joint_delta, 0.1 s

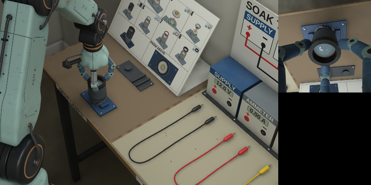R joints 12 21 114 2 37 -22, 413 -94 99, 0 0 -100, 99 13 0, 54, tips 0 -35 146, 30 17 146, -29 19 146. Torso joints 269. Base. Camera -595 -373 1169, 67 9 -73, 14 -99 0

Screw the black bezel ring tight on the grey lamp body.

R501498503503498761485t500510497i487493496m512491496 B500500500
